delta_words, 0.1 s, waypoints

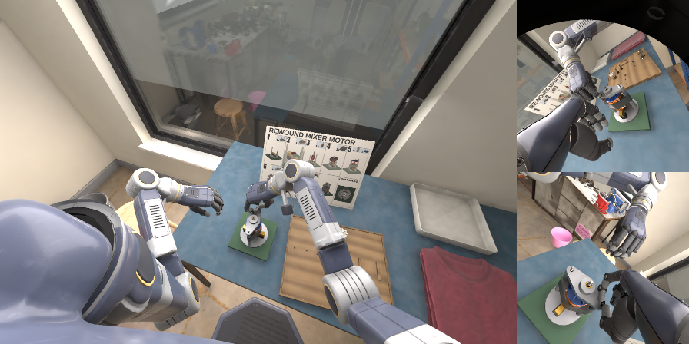R -1 630 342, 0 100 0, -100 0 10, 0, tips 10 38 106, 25 54 108, 6 45 72, -10 41 64, -22 40 57. L -159 610 318, 20 98 3, -97 21 -13, 19, tips 15 -30 125, 21 -64 125, 4 -65 126, -12 -65 122, -28 -67 109. Base. Camera 764, 0 77 63, 100 0 0

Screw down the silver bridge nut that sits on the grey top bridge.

R down 1 tipaway 0t508503497i496497498m500500499r500500499l500500499 L right 0 ccw 1t500500500i500500500m500500501r500500500l500500500 B500500500
